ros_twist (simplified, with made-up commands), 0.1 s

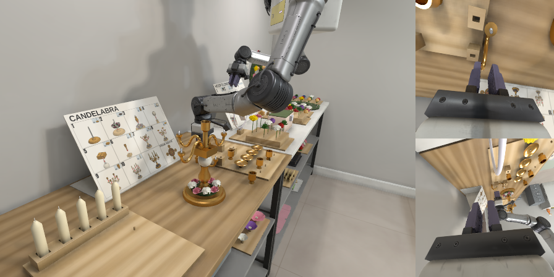R 222 -255 300, 28 49 -82, -86 50 0, 15. L 365 109 88, 0 -1 -100, 47 88 -1, 18. Base. Camera 333 1071 473, 1 -94 -34, -100 -2 2

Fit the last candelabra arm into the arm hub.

right_twist: {linear: {x: 0.000, y: 0.000, z: 0.000}, angular: {x: 0.00, y: 0.00, z: 0.00}}
right_gripper: {position: 0.015}
left_twist: {linear: {x: -0.002, y: 0.007, z: -0.023}, angular: {x: 0.00, y: 0.00, z: 0.00}}
left_gripper: {position: 0.018}
cmd_vel: {linear: {x: 0.000, y: 0.000}, angular: {z: 0.00}}
